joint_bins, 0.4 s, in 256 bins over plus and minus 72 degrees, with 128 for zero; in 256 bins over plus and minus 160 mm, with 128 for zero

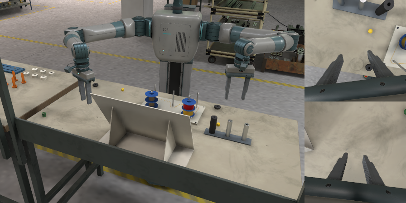R joints 88 50 -84 86 -91 95 -111, 665 -373 103, -1 1 -100, -55 -83 0, 44. L joints 99 64 -92 115 -84 93 -120, 528 367 140, 0 0 -100, 15 -99 0, 72. Torso joints 680. Base. Camera 1822 189 787, -86 -16 -48, -20 98 2

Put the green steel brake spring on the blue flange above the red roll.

126 131 128 106 125 126 101 88 128 128 128 128 128 128 128 143 128 128 128 128
